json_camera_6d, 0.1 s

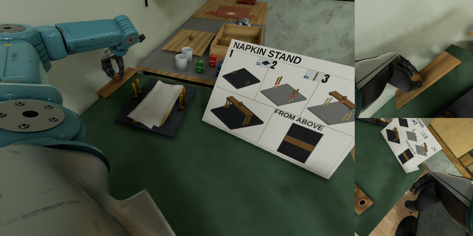R 434 239 207, 0 69 72, 19 -71 68, 30, tips 15 25 124, 21 69 126, 4 70 125. L -256 -181 714, 0 69 72, 92 29 -28, 18, tips 15 -30 124, 21 -65 126, 4 -61 125. Base. Head 51 46. Camera 482, 0 -70 -72
{"right": {"position": [0.434, 0.239, 0.207], "rotation": [-0.981, -0.136, 0.136, 0.192, -0.707, 0.681], "gripper": 0.030, "thumb": [0.015, 0.025, 0.124], "index": [0.021, 0.069, 0.126], "middle": [0.004, 0.070, 0.125]}, "left": {"position": [-0.256, -0.181, 0.714], "rotation": [0.398, -0.663, 0.634, 0.917, 0.288, -0.275], "gripper": 0.018, "thumb": [0.015, -0.030, 0.124], "index": [0.021, -0.065, 0.126], "middle": [0.004, -0.061, 0.125]}, "base": [0.000, 0.000, 0.000], "head": [0.898, 0.799]}

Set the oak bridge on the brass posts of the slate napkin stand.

{"right": {"position": [0.434, 0.239, 0.207], "rotation": [-0.981, -0.136, 0.136, 0.192, -0.707, 0.681], "gripper": 0.030, "thumb": [0.015, 0.024, 0.124], "index": [0.021, 0.069, 0.125], "middle": [0.004, 0.070, 0.125]}, "left": {"position": [-0.235, -0.198, 0.690], "rotation": [0.543, -0.604, 0.584, 0.840, 0.390, -0.377], "gripper": 0.003, "thumb": [0.016, -0.044, 0.120], "index": [0.021, -0.055, 0.122], "middle": [0.005, -0.057, 0.124]}, "base": [0.000, 0.000, 0.000], "head": [0.896, 0.800]}
